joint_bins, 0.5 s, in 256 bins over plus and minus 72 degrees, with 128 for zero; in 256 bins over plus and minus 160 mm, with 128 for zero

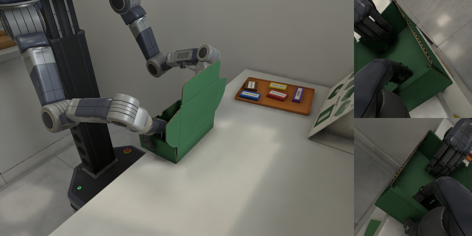R joints 17 35 -22 74 51 -102 -78, 487 -118 32, 0 0 -100, -6 100 0, 15, tips 15 36 122, 20 66 124, 4 66 124, -12 65 120, -28 66 109. L joints 12 30 -18 79 43 -97 -77, 491 104 18, 8 4 -100, -2 100 4, 96, tips 15 12 123, 21 -106 124, 4 -106 125, -13 -107 121, -28 -104 102. Torso joints 531. Base. Camera 929 -551 565, -51 64 -57, 80 60 -4

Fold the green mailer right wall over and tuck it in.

128 128 128 128 128 128 128 0 128 131 128 128 127 128 128 125 128 128 127 128 128 125 128 128 128 128 128 128 128 128 255 128 128 128 128 128 128 128 128 128 128 128 128 128 128 128 128 128 128 128
